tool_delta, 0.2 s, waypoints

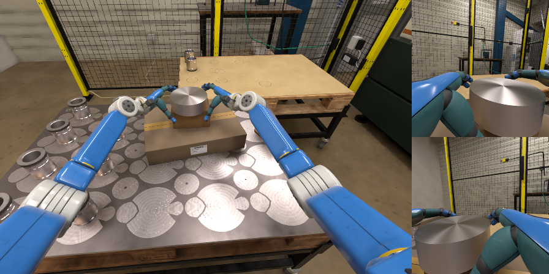R -13 415 660, -78 61 13, -8 -30 95, 96, tips 9 -29 113, 21 131 105, 3 128 109. L -120 417 652, 74 62 26, 8 30 -95, 96, tips 9 29 114, 20 -131 106, 3 -129 109. Base. Head -5 42. Camera 1182, 0 67 74, 100 0 0

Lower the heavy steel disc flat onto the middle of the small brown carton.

R486497475500500500500t505497497i500495505m501499501 L487504476500500500500t504504496i501502501m501502501
